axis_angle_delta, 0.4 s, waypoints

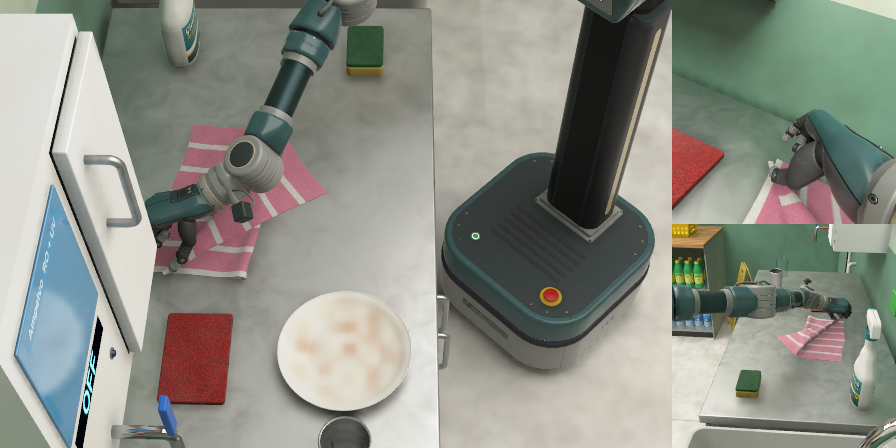R 863 -164 890, 52 5 -85, 68 -62 38, 28, tips 15 17 124, 15 76 125, 6 43 74, -10 41 65, -22 40 59. Camera 1262 746 2352, -37 -43 -83, -73 68 -3

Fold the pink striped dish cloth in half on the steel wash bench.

position: 1.5 -1.7 -0.3; rotation: -0.07 -0.67 0.74 4.6; gripper: 2.8; thumb: 0.0 0.0 0.0; index: 0.0 0.0 0.0; middle: 0.0 0.1 0.0; ring: 0.0 -0.1 0.0; little: 0.1 0.0 0.0
